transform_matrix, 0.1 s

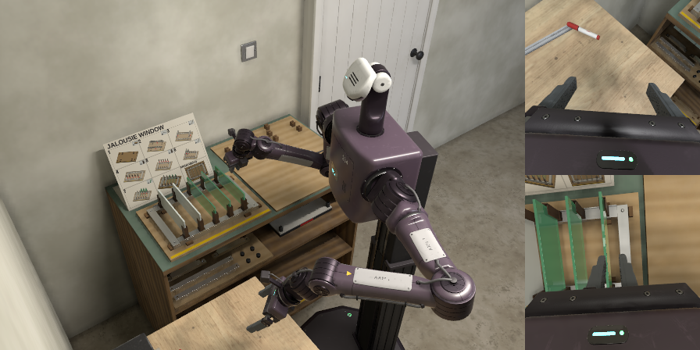R 384 -475 186, 15 -38 -91, -94 -34 -1, 20. L 474 273 265, 56 -32 -77, -50 -87 0, 110. Base. Camera 648 1083 1425, -18 -75 -63, -97 25 -2
right matrix: 0.310 -0.939 0.150 0.384 -0.859 -0.345 -0.380 -0.475 0.408 -0.011 -0.913 0.186; gripper: 0.020
left matrix: 0.664 -0.501 0.555 0.474 -0.382 -0.866 -0.323 0.273 0.643 0.002 -0.766 0.265; gripper: 0.110
base: 0.000 0.000 0.000

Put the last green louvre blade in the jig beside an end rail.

right matrix: 0.302 -0.939 0.168 0.356 -0.829 -0.345 -0.441 -0.455 0.472 -0.006 -0.882 0.218; gripper: 0.060
left matrix: 0.663 -0.500 0.557 0.473 -0.382 -0.866 -0.323 0.274 0.644 0.002 -0.765 0.266
base: 0.000 0.000 0.001
